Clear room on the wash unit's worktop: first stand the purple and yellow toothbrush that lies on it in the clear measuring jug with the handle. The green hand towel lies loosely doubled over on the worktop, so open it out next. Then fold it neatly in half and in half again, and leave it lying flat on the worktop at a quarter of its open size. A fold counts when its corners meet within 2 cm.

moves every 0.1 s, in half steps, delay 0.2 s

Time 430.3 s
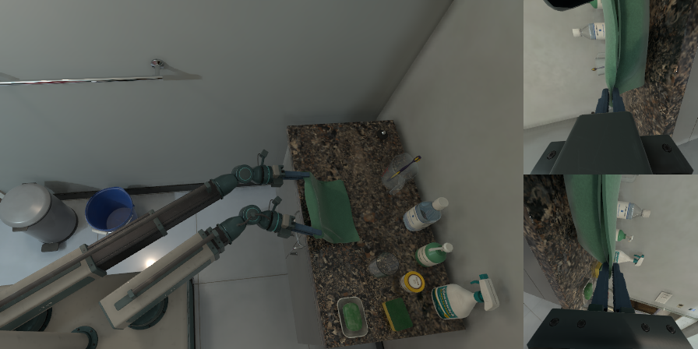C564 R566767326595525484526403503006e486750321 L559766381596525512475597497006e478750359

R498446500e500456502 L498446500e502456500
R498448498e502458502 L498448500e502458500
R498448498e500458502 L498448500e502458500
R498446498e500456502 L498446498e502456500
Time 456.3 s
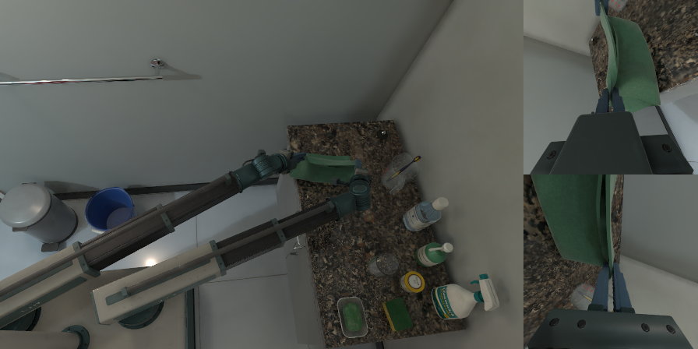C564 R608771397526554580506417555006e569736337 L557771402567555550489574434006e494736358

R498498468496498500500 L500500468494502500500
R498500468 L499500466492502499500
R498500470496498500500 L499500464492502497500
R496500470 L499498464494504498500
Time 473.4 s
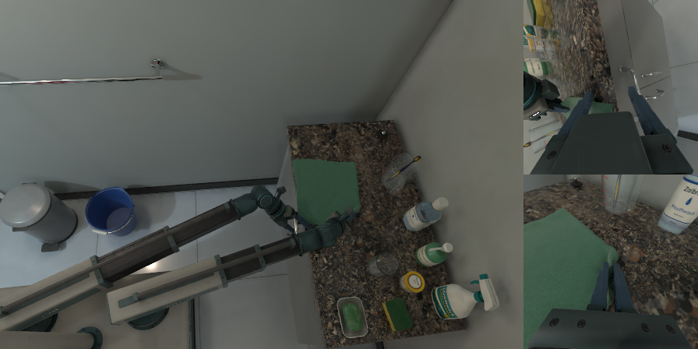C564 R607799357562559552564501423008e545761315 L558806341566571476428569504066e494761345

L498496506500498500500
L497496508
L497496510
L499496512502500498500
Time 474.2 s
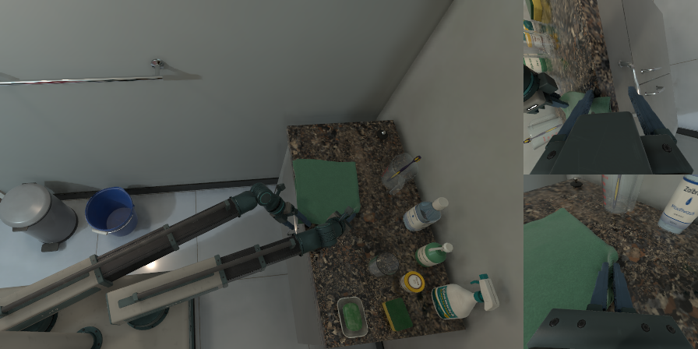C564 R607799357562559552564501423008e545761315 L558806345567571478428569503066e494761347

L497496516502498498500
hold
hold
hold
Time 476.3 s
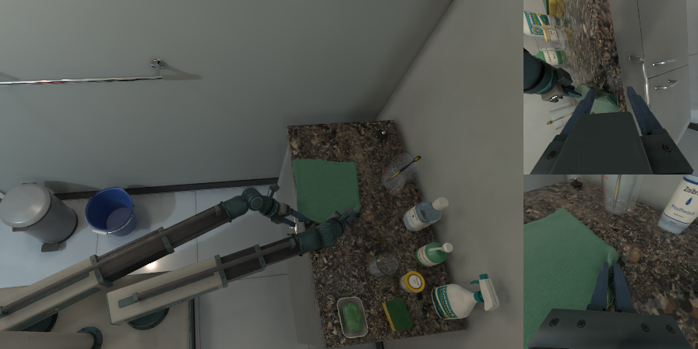C564 R607799357562559552564501423008e545761315 L557800346578562487438579503061e486761342

L496498504502496500500
L498496502502496500500
L498496500
hold
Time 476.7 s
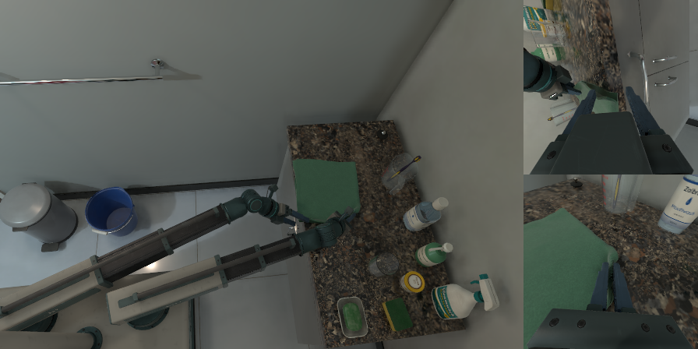C564 R607799357562559552564501423008e545761315 L557800347578562491438579503057e485761341

hold
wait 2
L496496498498502498500
L494494494498502498504
L493492491498502498500
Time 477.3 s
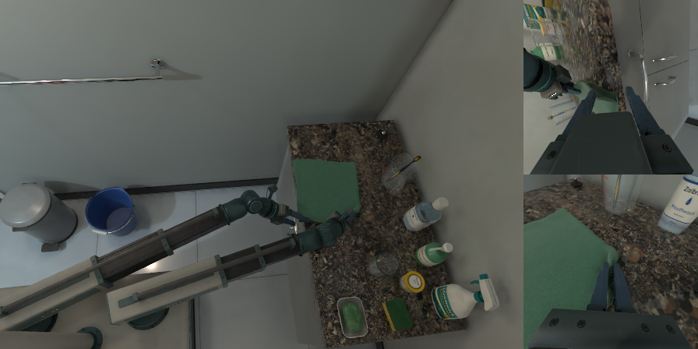C564 R607799357562559552564501423008e545761315 L557800347578562492438579503057e485761340

L493492489498504498500
L493492491496504498500
L493492489496504498500
L491492489498504498500
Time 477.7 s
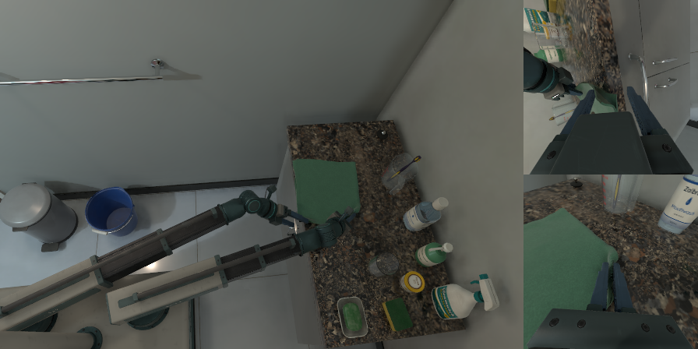C564 R607799357562559552564501423008e545761315 L556800345579560489440580503061e484761340

L492492493498502498500
hold
L498496498
hold
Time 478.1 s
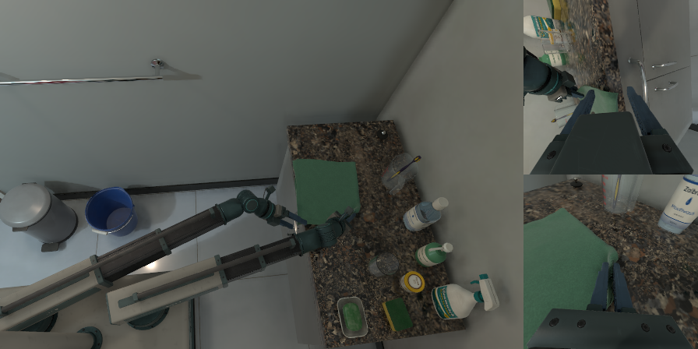C564 R607799357562559552564501423008e545761315 L554799344580559486441581503061e482761340

hold
L496496502486488501503
L494496504472476504496
L491496507460468505500
L489496509453462507491
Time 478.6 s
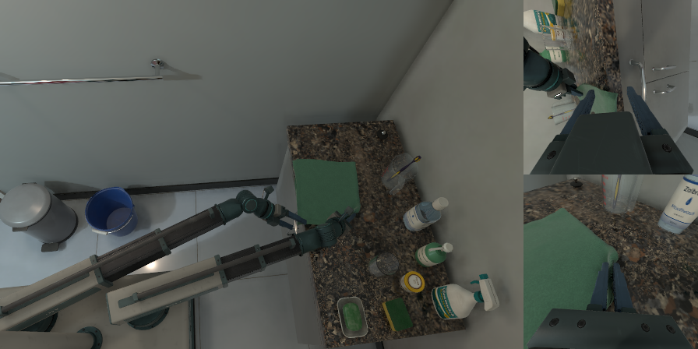C564 R607799357562559552564501423008e545761315 L554798344580559487440580493061e482761340

L489496509447458506500
L489494507445458506497
L491496509447458506500
L491496509452460504500
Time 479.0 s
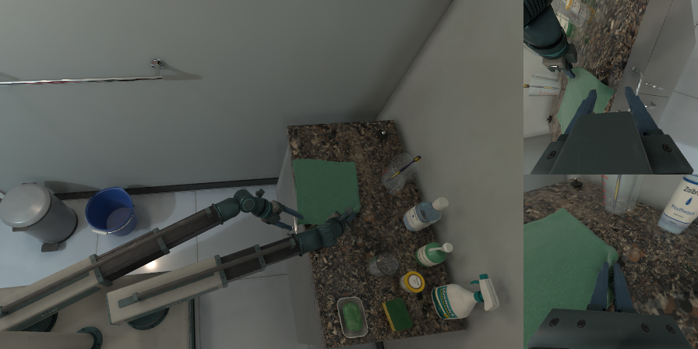C564 R607799357562559552564501423008e545761315 L552798346580558489445566448051e480761340

L491496507458466503500
L492496505466472503500
L496496504480484503500
L498496500494494500503
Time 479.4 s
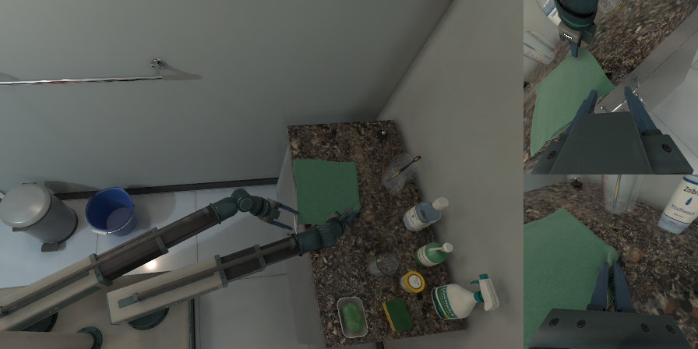C564 R607799357562559552564501423008e545761315 L550798347581558491462540416051e478761341

hold
hold
hold
L498498500500502500496
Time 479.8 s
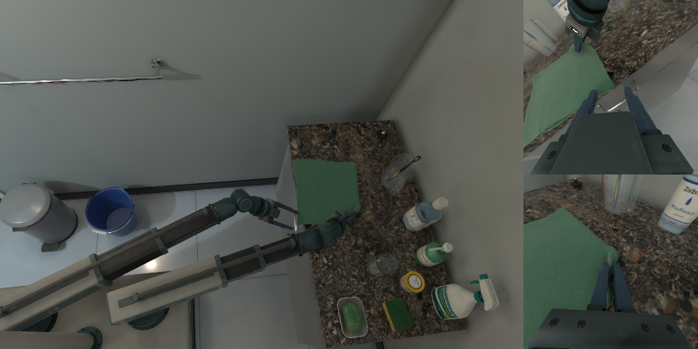C564 R607799357562559552564501423008e545761315 L550798348581558492467535412054e477761340

hold
hold
hold
L498496504528518496500
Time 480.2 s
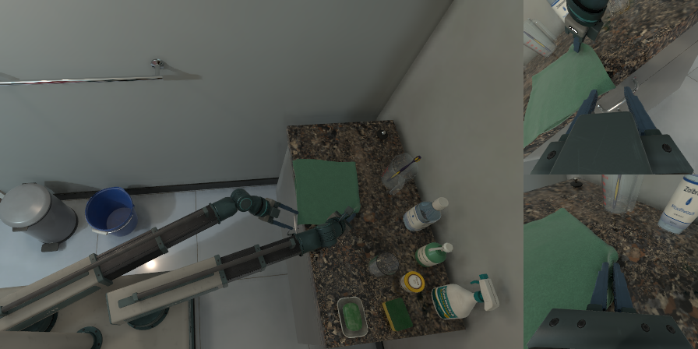C564 R607799357562559552564501423008e545761315 L550798348581558491466534413050e477761341

L497496508559536494505
L499498510565540495500
L501498508562538497506
L501496508556534496500
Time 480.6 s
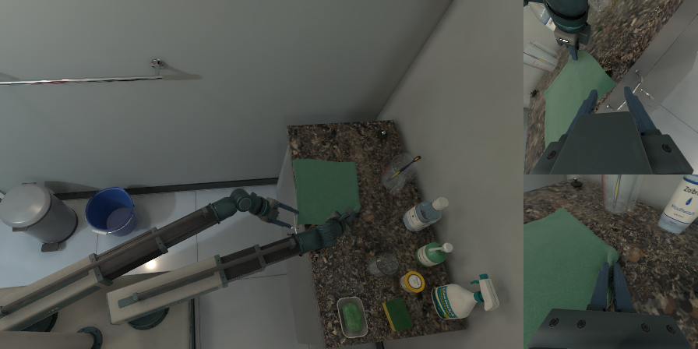C564 R607799357562559552564501423008e545761315 L550798349581558493454557433050e477761341

L502496506552532496500
L501498508546528497500
L504498506540524499500
L504498506532518498500
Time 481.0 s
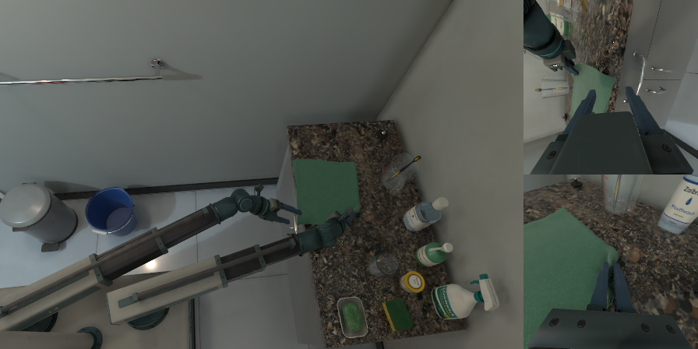C564 R607799357562559552564501423008e545761315 L551798351581558497443578475056e477761341

L506496504524512500505
L506498504516506499500
L508498503508502501500
L512500503504500502496
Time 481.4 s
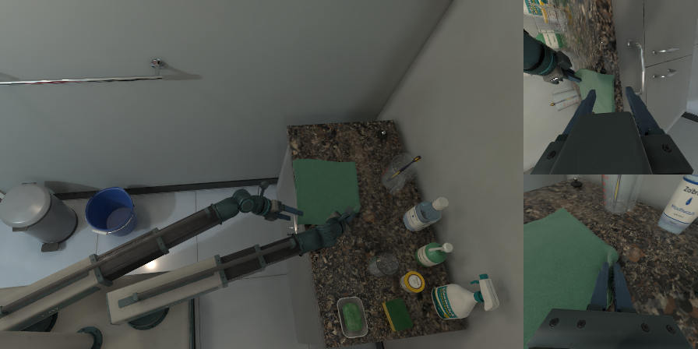C564 R607799357562559552564501423008e545761315 L552798352581558500442581501056e479761340

L516502503502498502494
L518502503502498502500
L518502503502498504490
L514502501
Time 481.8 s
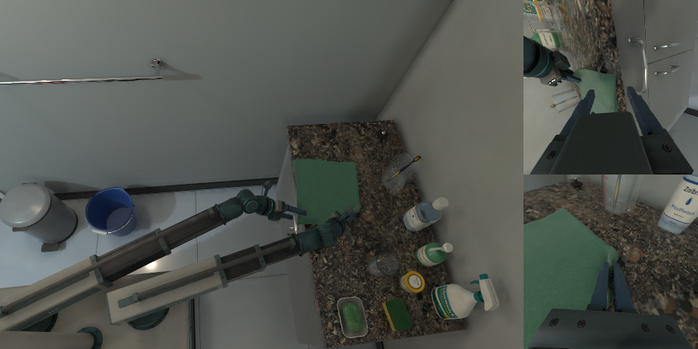C564 R607799357562559552564501423008e545761315 L555799353580560502440580503056e482761340

L508500501
hold
L500496498500500500490
hold
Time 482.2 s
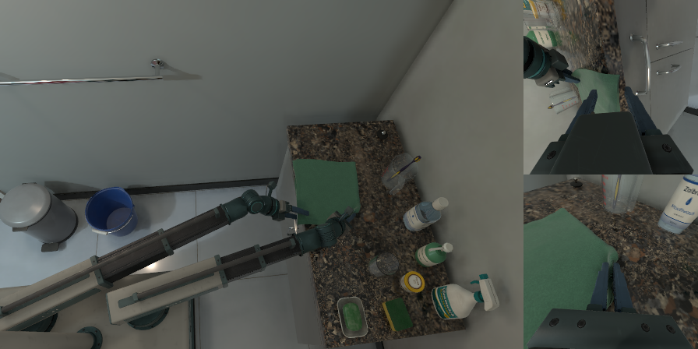C564 R607799357562559552564501423008e545761315 L558800354579561503439579503051e486761340

L498496500500500500491
hold
L498496500500500500489
hold
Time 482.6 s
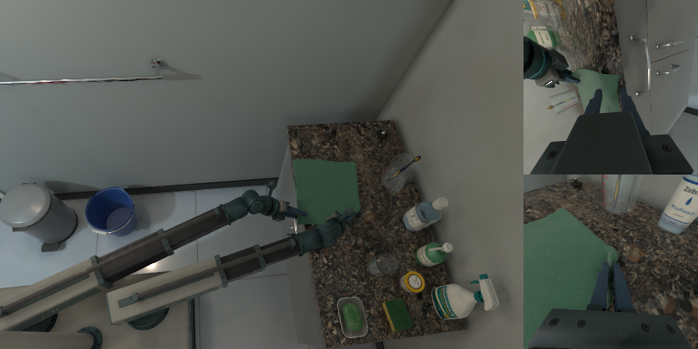C564 R607799357562559552564501423008e545761315 L558800354579561503439579503032e486761340

L498496500500500500489
hold
L498496500500500500497
hold
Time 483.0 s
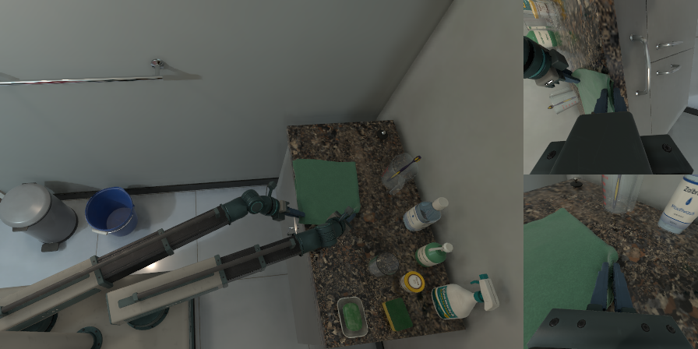C564 R607799357562559552564501423008e545761315 L558800354579561503439579503010e486761340

L498496500500500500504
hold
hold
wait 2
L500496498500500500497
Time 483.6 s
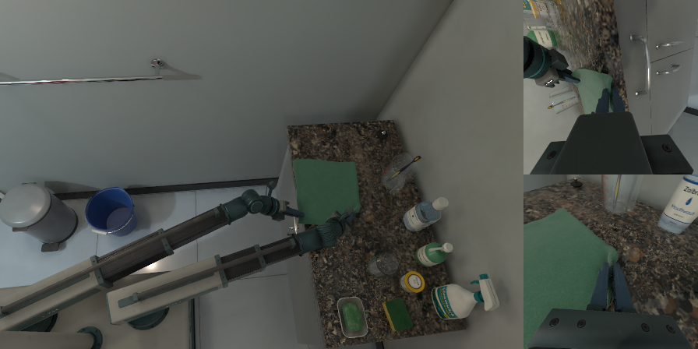C564 R607799357562559552564501423008e545761315 L558800354579561503439579503009e486761340

hold
hold
hold
L500496500510508499504
L502494500520514499500
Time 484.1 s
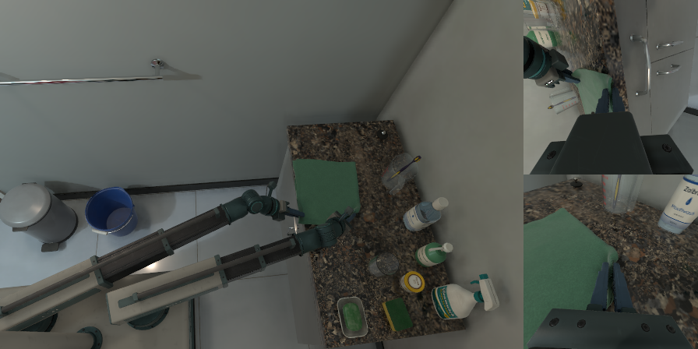C564 R607799357562559552564501423008e545761315 L558800354579561503439579503006e486761340

L504494500522516498500
L504494498518514499500
L502494500514510499500
L500494500510506499500
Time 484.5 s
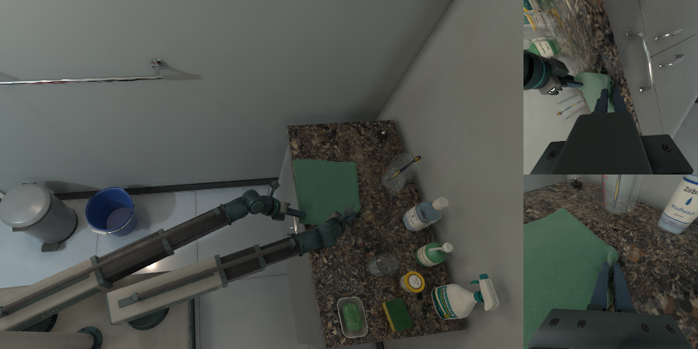C564 R607799357562559552564501423008e545761315 L559799354580560503440578519010e486761340

L500494500504504498500
L500496498502502498500
L498496500
hold
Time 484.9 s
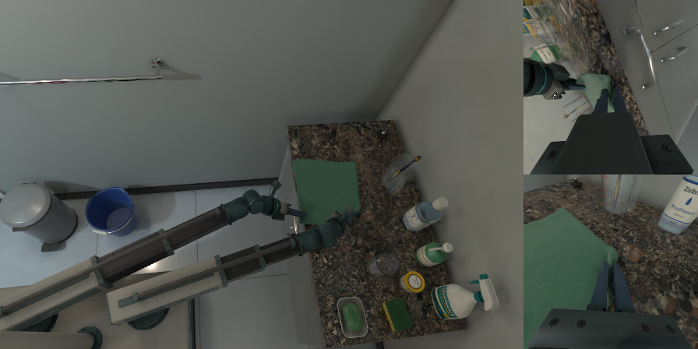C564 R607799357562559552564501423008e545761315 L559799354580560503442577527010e487761340

hold
L498498500500500500497
hold
L500496500500500500507
L500496498500500500514
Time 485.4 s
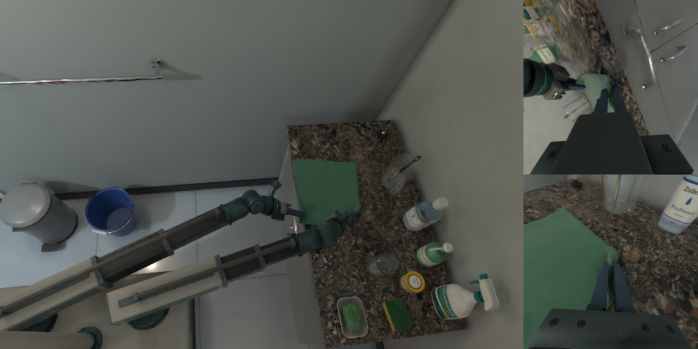C564 R607799357562559552564501423008e545761315 L559799354580560503442577527010e486761340

L498496498500500500497
hold
L498496500500500500489
hold
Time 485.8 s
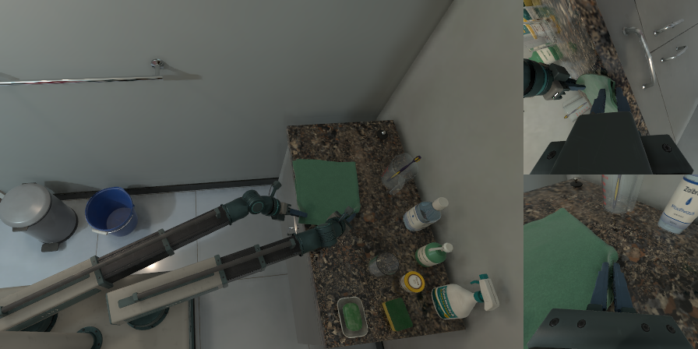C564 R607799357562559552564501423008e545761315 L559799354580560503442577527022e487761340

hold
hold
hold
hold
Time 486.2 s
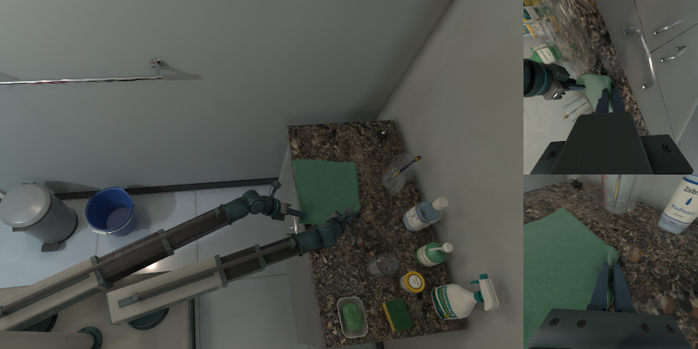C564 R607799357562559552564501423008e545761315 L559799354580560503442577527006e486761340

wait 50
R500494500500498498500 L500492502492494495500
R500488502502498496500 L500486504482488493500
R500484504504500496500 L498482506477484490500
R498482506504500494500 L497480508475482490500
R499480510504498494500 L499478510471480490500
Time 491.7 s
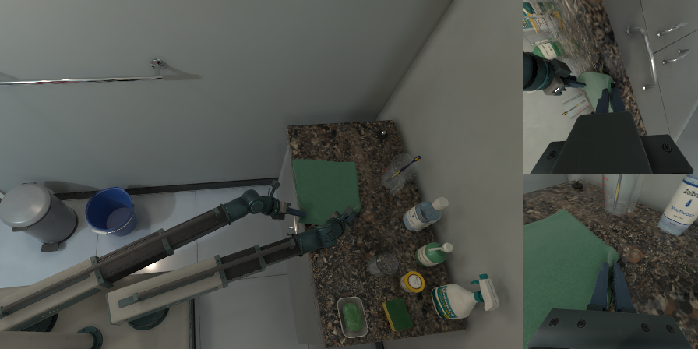C564 R607798357562558553565500424008e544761315 L560798354582558503443580520006e486761340

R499478512504498494500 L499476510469480490500
R501476512507498492500 L499476510467480488500
R499476512507498492500 L499474512465480487500
R499476514507498492500 L501474516463480485500
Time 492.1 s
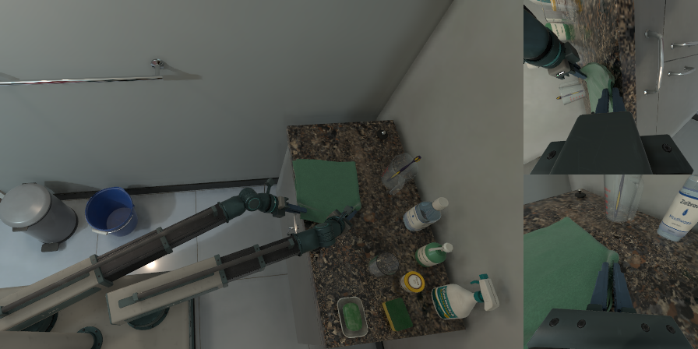C564 R608795359564553555565501424008e543761316 L560794356585552503448585493006e484761342

R499472516507498490500 L501472518461478485500
R499472518509496491500 L499470520457478485500
R499470520509496491500 L499470520455480485500
R500468522509496489500 L498470522455480485500
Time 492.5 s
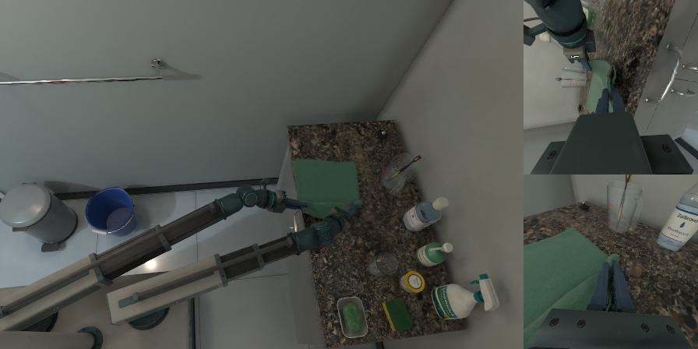C564 R608791362567546559566500425008e542761317 L560790360590544503460583461006e482761345

R500466522509496489500 L500468526453480484500
R500464524509494487500 L500464528451482482500
R500460526507492484500 L502462528451482482500
R502460530507492482500 L502462530451484482500
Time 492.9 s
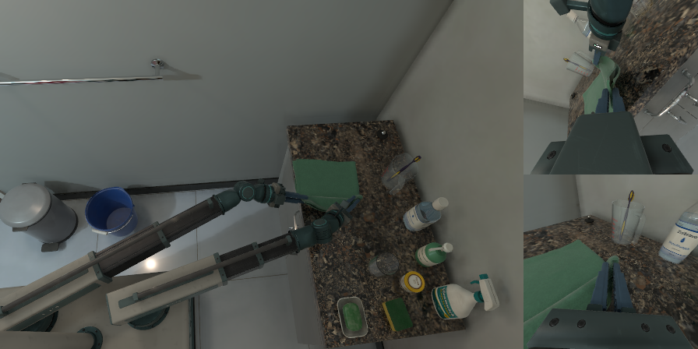C564 R608785367568537563568500427008e542761318 L560784365594535504478567430006e480761349

R501458534507492482500 L501462534449484482500
R499460536505492480500 L499464536449484482500
R500462532503492482500 L499466534449486482500
R500466532503494484500 L501472536449488484500
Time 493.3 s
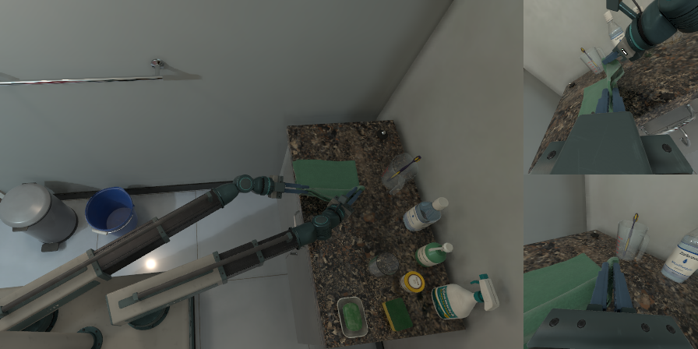C564 R609778374568526568572496430008e542761321 L561777372597524505496537407006e479761355

R500472532501494486500 L501476536449490488500
R498478530499494488500 L499482534451490488500
R496480530499494488500 L500484532453490490500
R496482530499494490500 L498486532452492492500
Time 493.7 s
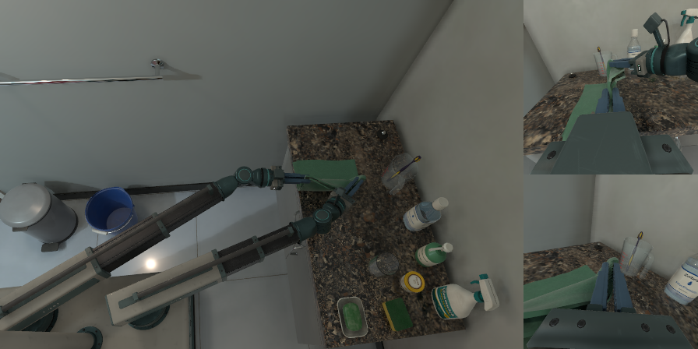C564 R609772381568516572574488434008e544761326 L562772380599515507507498400006e479761362

R498486530497496490500 L498488532452492492500
R498486528497496490500 L498488530454492493500
R498486526497496490500 L498490528458494493500
R498488524497496492500 L498490528460494493500
